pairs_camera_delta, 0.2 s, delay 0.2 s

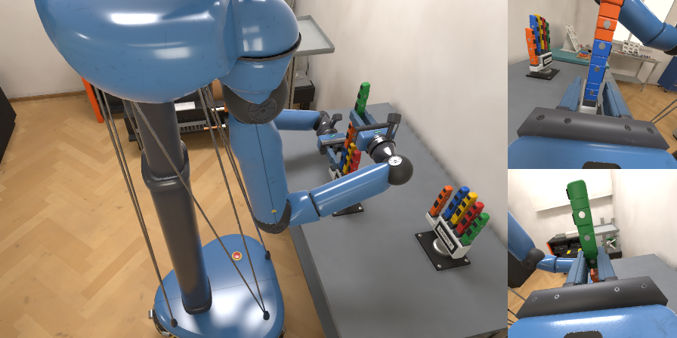R 298 -153 1030, -22 -70 68, 98 -15 16, 22. L 294 -21 1186, 22 70 -68, -98 15 -15, 42. Base. Camera 1770, 1 -70 -72

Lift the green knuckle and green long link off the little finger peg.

R: position x=-1 y=-5 z=+6 rotation rx=+0.1 ry=+0.0 rz=+0.2 grip=-21 | L: position x=+0 y=+0 z=+0 | base forward=+0 left=+0 turn_left=+0.0
